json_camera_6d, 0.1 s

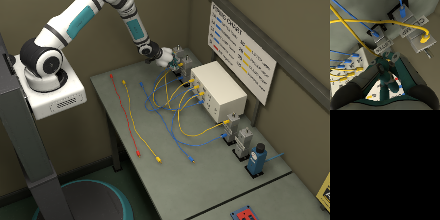R 62 -232 1937, 63 27 73, 64 -71 -30, 24, tips 0 32 89, 8 -7 147, -3 -11 124, 8 -14 107, -8 -7 147. Base. Camera 1398, 0 -68 -73
{"arm": {"position": [0.062, -0.232, 1.937], "rotation": [-0.430, -0.654, 0.622, 0.644, -0.705, -0.296], "gripper": 0.024, "thumb": [0.000, 0.032, 0.089], "index": [0.008, -0.007, 0.147], "middle": [-0.003, -0.011, 0.124], "ring": [0.008, -0.014, 0.107], "little": [-0.008, -0.007, 0.147]}, "base": [0.000, 0.000, 0.000]}

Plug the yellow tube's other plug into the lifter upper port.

{"arm": {"position": [0.076, -0.240, 1.937], "rotation": [-0.428, -0.657, 0.621, 0.634, -0.708, -0.311], "gripper": 0.030, "thumb": [0.000, 0.028, 0.100], "index": [0.003, 0.007, 0.144], "middle": [-0.012, -0.016, 0.111], "ring": [0.012, -0.016, 0.094], "little": [-0.001, 0.008, 0.142]}, "base": [0.000, 0.000, 0.000]}
